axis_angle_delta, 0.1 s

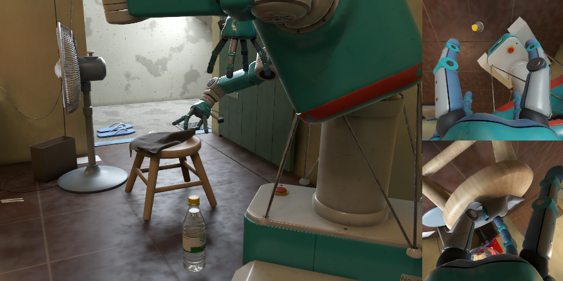R 608 -451 274, 31 67 -67, 29 61 74, 8, tips 0 -9 124, 94 0 110, 0 12 124, -92 0 112. L 290 -12 562, 0 0 -100, 0 -100 0, 126, tips 0 73 123, 73 0 123, 0 -73 123, -73 0 123. Camera 29 930 670, 32 -91 -28, -94 -33 1

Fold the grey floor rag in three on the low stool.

right position: 0.0 0.0 0.0; gripper: 0.0; thumb: 0.0 0.6 -0.1; index: 0.2 0.0 -0.2; middle: 0.0 -0.6 -0.1; ring: -0.4 0.0 -0.4
